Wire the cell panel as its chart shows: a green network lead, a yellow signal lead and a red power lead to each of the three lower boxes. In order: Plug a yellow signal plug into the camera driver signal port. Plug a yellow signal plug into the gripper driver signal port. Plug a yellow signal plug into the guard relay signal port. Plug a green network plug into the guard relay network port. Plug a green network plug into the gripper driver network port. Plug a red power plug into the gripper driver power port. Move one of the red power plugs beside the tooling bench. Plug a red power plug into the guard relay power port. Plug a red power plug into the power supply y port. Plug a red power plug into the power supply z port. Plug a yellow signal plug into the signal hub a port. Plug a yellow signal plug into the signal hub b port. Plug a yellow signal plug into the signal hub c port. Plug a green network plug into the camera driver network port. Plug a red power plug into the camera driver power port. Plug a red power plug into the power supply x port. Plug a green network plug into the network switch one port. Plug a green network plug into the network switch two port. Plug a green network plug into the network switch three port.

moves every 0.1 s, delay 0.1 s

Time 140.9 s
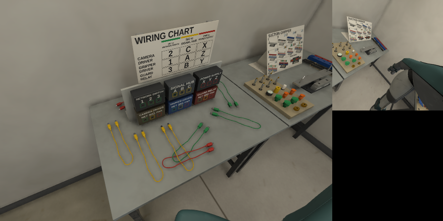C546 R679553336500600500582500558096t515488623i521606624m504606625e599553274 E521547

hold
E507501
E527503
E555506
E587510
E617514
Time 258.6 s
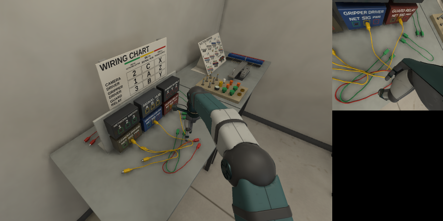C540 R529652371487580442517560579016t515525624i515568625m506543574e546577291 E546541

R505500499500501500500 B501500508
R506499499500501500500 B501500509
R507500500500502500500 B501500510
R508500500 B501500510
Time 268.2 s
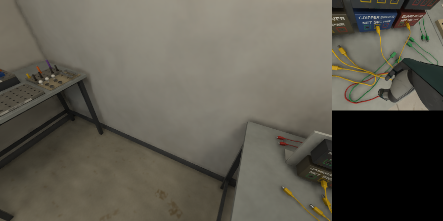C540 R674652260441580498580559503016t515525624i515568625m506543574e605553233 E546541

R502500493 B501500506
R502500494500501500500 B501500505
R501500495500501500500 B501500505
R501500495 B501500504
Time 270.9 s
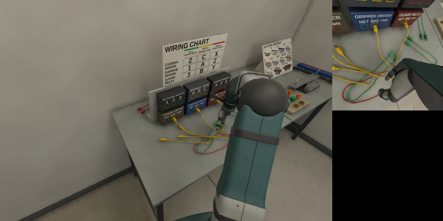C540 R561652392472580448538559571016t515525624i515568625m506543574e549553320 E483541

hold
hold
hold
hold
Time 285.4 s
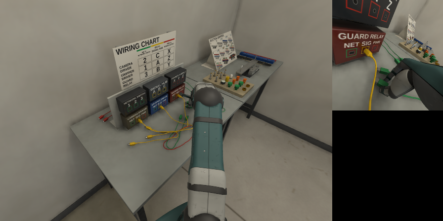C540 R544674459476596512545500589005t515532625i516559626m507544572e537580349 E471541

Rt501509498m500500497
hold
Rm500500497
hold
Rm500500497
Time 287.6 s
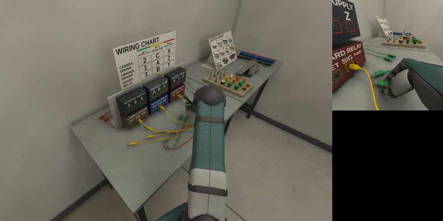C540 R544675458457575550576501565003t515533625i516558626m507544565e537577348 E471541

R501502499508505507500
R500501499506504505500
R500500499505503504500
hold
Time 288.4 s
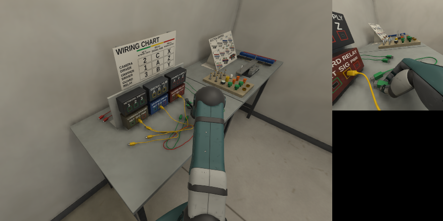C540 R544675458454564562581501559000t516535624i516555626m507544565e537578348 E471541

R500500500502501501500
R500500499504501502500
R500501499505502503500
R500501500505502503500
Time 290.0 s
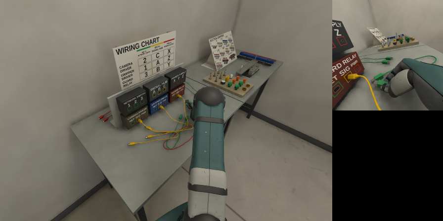C540 R544673458454557567582500557000t516537624i516555625m507545564e537579349 E471541

R496485498501500501500
R494484499
R493485499500499500500
R492488499
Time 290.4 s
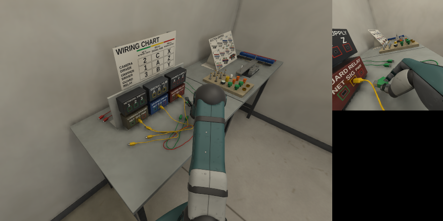C540 R542667457453556568582500557000t516537624i516555625m507545563e537574346 E471541

R493491500500499500500
R495494500
hold
hold
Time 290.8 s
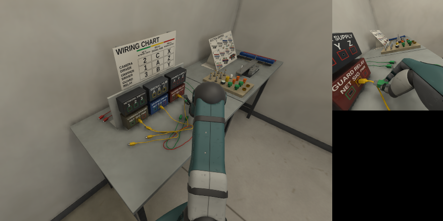C540 R540664457452557567581500558000t516537624i516555625m507545563e535572345 E471541

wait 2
R497497500500500501500
R494494499
R490492500501499501500
R486493502500498500500
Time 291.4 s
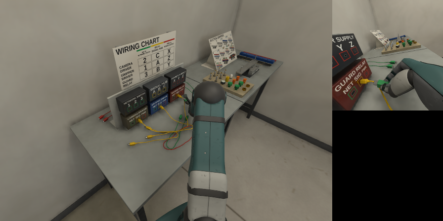C540 R538663457451556567581501558000t516537624i516555625m507545563e535571344 E471541

R483497507499496497500
R481501512498494494500
R481506515497493493500
R482508515497493493500
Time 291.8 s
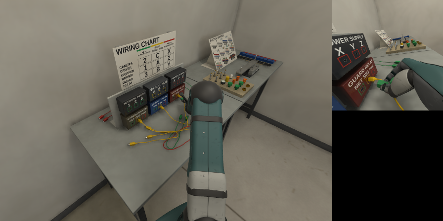C540 R532661459450559564578499563000t516537624i516555625m507545563e532571345 E471541

R484508514498495496500
R488508512498498500500
R492507510
R495506507499500502500
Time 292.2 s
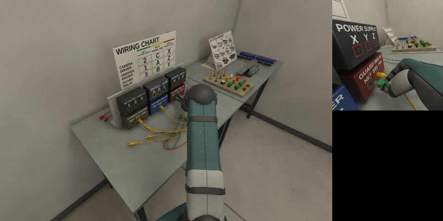C540 R525665465449564558573497568000t516537624i516555625m507545563e530576348 E471541

hold
R499501501
hold
hold
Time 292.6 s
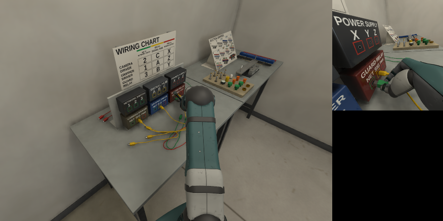C540 R524667467448564557573499568000t516537624i516555625m507545563e529578349 E471541

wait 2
R500501501500500501500
R499502501501501501500
R498502501
R498501501500500501500
hold
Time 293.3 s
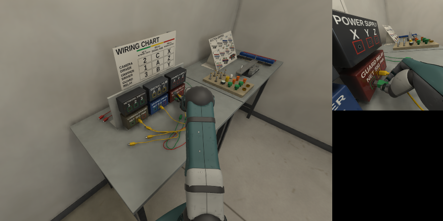C540 R523667467448563558574499568000t516537624i516555625m507545563e529579350 E471541

R499500502
R499500502
R499500502
R499500501
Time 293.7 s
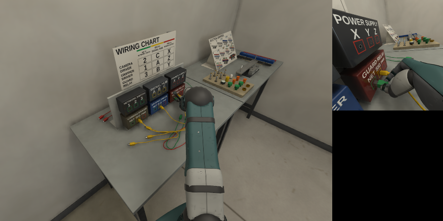C540 R523667468447562558574500568000t516537623i516555625m507545563e529580350 E471541

R498500501
R498499501
R498499501
R500500500
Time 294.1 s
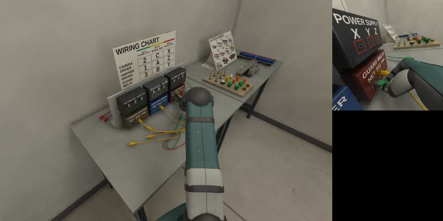C540 R523667468447562558574500568000t516537623i516555625m507545563e529580350 E471541

hold
hold
hold
hold
hold
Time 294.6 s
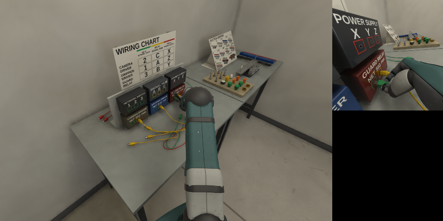C540 R523667468447562558574500568000t516537623i516555625m507545563e529580350 E471541

R499500500
R498500501
R497500501
R497499501
hold
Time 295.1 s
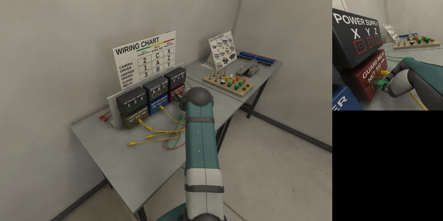C540 R522667468447562558574500568000t516537623i516555625m507545563e529580350 E471541

R497498501
hold
R497498501
hold
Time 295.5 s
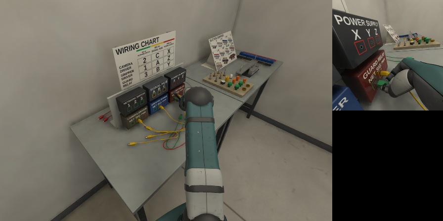C540 R522667468447562558574500568000t516538623i516555625m507545563e529580350 E471541

R497498500
R497498500
hold
hold
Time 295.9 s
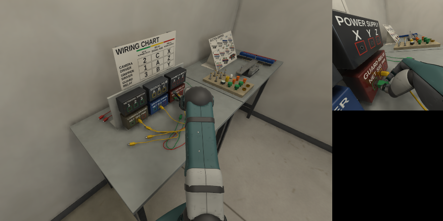C540 R522667468447562557574500568000t516538623i516555625m507545563e529579350 E471541

hold
R497499500500500501500t507535481i508464478
R496499500500501502500
R495498500500502504500
R495498500501502504500
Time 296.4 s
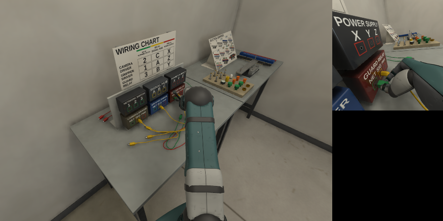C540 R522666468447562558574502567000t516538623i516555625m507545563e529579350 E471541

R495498500501502504500
R495498500500502504500
R495498501500501503500
R495499502501501502500
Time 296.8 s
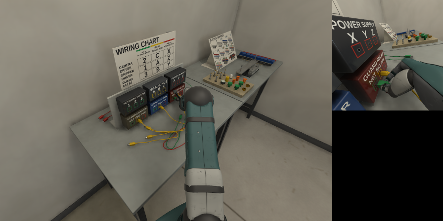C540 R522666468445559559576506565000t516538623i516555625m507545563e528579350 E471541

R495499502501500502500
R494499502
R494498503
hold
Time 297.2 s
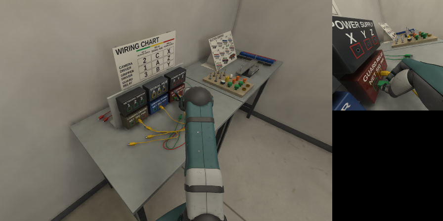C540 R521667468445557560576507564000t515538623i516555625m507545563e528580350 E471541

hold
R495499501
hold
hold
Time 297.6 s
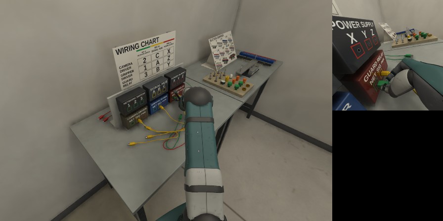C540 R521666469444557560576507564000t515538623i516555625m507545563e528580350 E471541

hold
R495499502500500501500
R494499503500500502500
R494499503501501502500
R494499504501501503500
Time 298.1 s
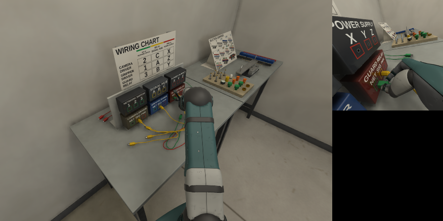C540 R521666469444557560577508564000t515538623i516555625m507545563e528580350 E471541

R494499503
R494499503500500502500
R493499503500500502500t510534482
R493500504501500502500
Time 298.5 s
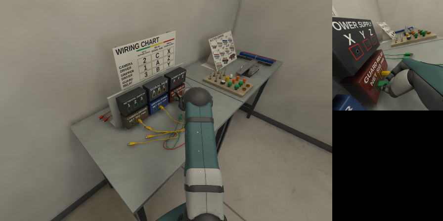C540 R521666469443555561577510562000t514538623i516555625m507545563e528580351 E471541

R493500504501500502500
R492500505
hold
R492499505t506535481i508464477
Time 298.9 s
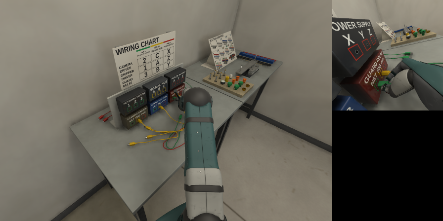C540 R520666470443554562578511562000t514538623i516555625m507545563e528581351 E471541

hold
R493500505
hold
hold
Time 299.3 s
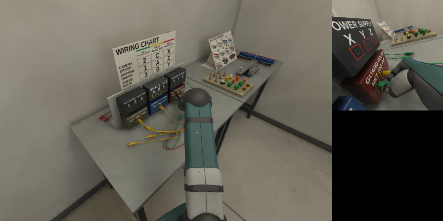C540 R520666471443554562578512562000t512538623i516555625m507545563e527581351 E471541

R493500503
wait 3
R494500502
R495499501500499498500
R495500501500498498500t509534482
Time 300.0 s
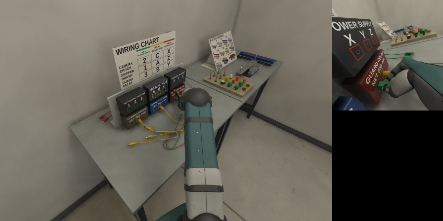C540 R520666470443554562578511562000t512538623i516555625m507545563e527581351 E471541

R496500501500498498500
R496500500501498498500
R497500500501498497500
R498500499
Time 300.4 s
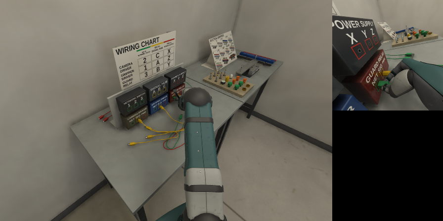C540 R520666470444556561577509563000t513538623i516555625m507545563e528581351 E471541

R498500498500499498500
R499499498500499498500
R499499497500499498500
R500499497
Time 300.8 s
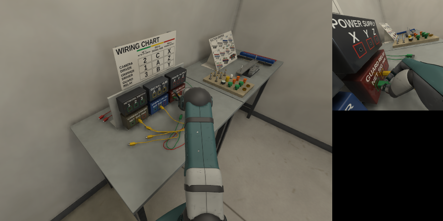C540 R521666470444557560576506565000t514538623i516555625m507545563e528581350 E471541

hold
hold
R500499499
hold
hold
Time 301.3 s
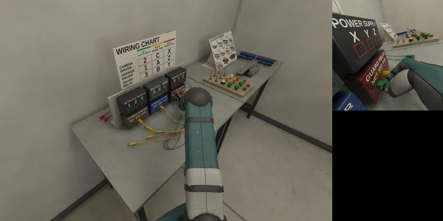C540 R521667470445558560576506565000t515537623i516554625m507545563e528580350 E471541

hold
R500499500
hold
hold
hold
